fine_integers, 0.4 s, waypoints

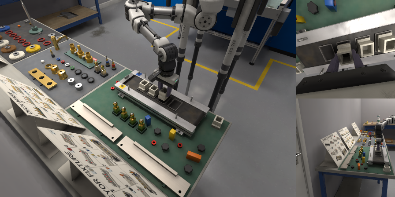R 584 8 106, 0 0 -100, -2 -100 0, 37. Base. Camera 1120 323 715, -54 -42 -73, -61 79 0
58401,848,10566,-31382,240,-12,3702,0,0,0

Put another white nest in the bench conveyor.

58516,997,10286,-31388,247,-48,2705,-10,-8,-1
